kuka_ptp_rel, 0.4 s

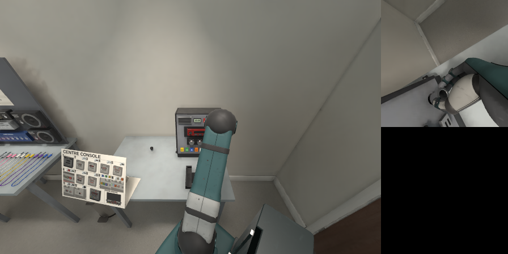R joints 70 34 121 -12 141, 267 -534 108, 65 -67 -36, -52 -4 -85, 23, tips 15 28 124, 22 64 125, 4 68 125. Torso joints 600. Base. Head -50 36. Camera -4 106 808, 52 -62 -58, -77 -64 0

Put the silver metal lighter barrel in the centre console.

PTP_REL {A1 -0.16, A2 0.53, A3 -1.34, A4 0.91, A5 0.08}
GRIP(8.5)
